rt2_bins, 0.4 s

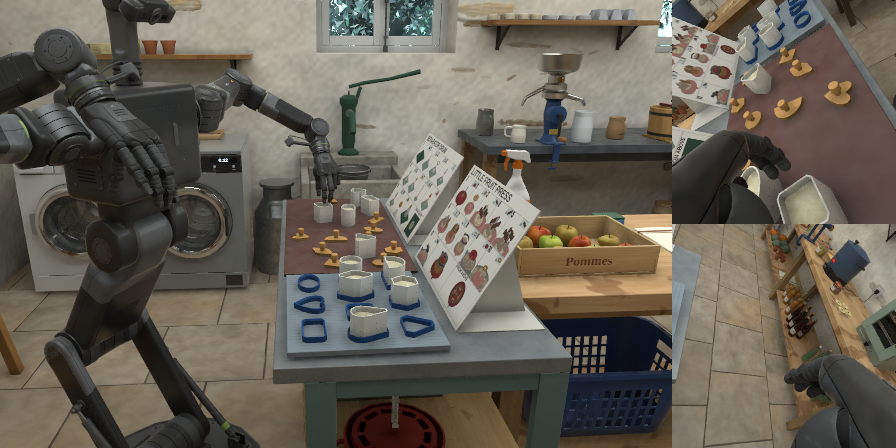R 369 -360 363, 0 0 -100, 100 0 0, 96, tips 15 -12 123, 21 106 124, 4 106 125, -13 107 122, -28 104 102. L 174 597 94, 0 0 -100, -73 68 0, 68, tips 15 -5 124, 24 -88 126, 6 -88 125, -10 -40 66, -21 -39 60. Base. Camera 1005 -965 587, -42 85 -32, 89 45 0

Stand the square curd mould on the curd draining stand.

0 128 128 128 128 128 128 0 128 128 128 128 128 128 128 128 128 128 128 128 128 128 128 129 126 111 128 128 128 82 128 126 128 128 129 128 128 131 128 128 128 128 128 128 128 128 128 128
